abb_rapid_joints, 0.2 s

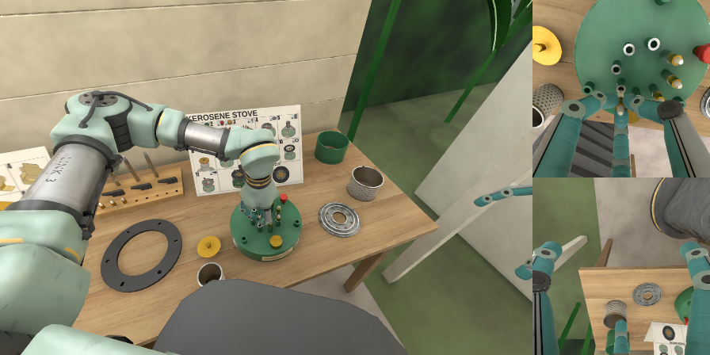R joints 113 75 -96 117 -123 127 88, 378 -401 297, 0 0 -100, 1 100 0, 142, tips 0 -82 147, 71 41 147, -71 41 147. L joints 92 29 -105 113 -121 92 39, 433 99 131, 0 1 -100, 95 -32 -1, 7, tips 0 11 146, 11 -6 146, -10 -6 146. Torso joints 405. Base. Camera 105 13 641, 68 14 -72, 20 -98 0
T_ROB_R: MoveAbsJ [112.9,75.0,-96.1,116.9,-122.7,127.1,88.3], vmax, fine, tool0;
T_ROB_R: g_MoveTo 142.1;
T_ROB_R: Set_thumb [0.0,-81.8,146.7];
T_ROB_R: Set_index [70.7,40.8,146.7];
T_ROB_R: Set_middle [-70.8,40.7,146.7];
T_ROB_L: MoveAbsJ [92.3,28.6,-104.6,113.2,-120.9,92.0,38.5], vmax, fine, tool0;
T_ROB_L: g_MoveTo 7.4;
T_ROB_L: Set_thumb [0.0,10.7,145.9];
T_ROB_L: Set_index [10.9,-5.9,145.7];
T_ROB_L: Set_middle [-10.4,-6.1,145.9];
Set_torso [404.6];
Set_base [0.0,0.0,0.0];

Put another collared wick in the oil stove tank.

T_ROB_R: MoveAbsJ [112.9,75.0,-96.1,116.9,-122.7,127.0,88.2], vmax, fine, tool0;
T_ROB_R: Set_index [70.7,40.7,146.8];
T_ROB_L: MoveAbsJ [91.9,28.7,-104.5,113.2,-121.2,91.7,38.7], vmax, fine, tool0;
T_ROB_L: g_MoveTo 0.0;
T_ROB_L: Set_thumb [0.0,0.6,140.8];
T_ROB_L: Set_index [-2.1,1.3,138.0];
T_ROB_L: Set_middle [1.6,1.0,138.9];
